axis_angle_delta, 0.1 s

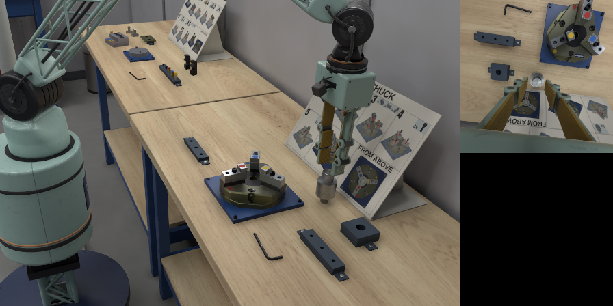R 693 -533 129, 0 0 -100, -1 100 0, 50. Base. Camera 54 -1352 717, 35 79 -50, 92 -39 3

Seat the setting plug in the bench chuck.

position: 0.0 0.1 -0.3; rotation: 0.86 -0.43 -0.26 0.4
base: 0.0 0.0 0.0
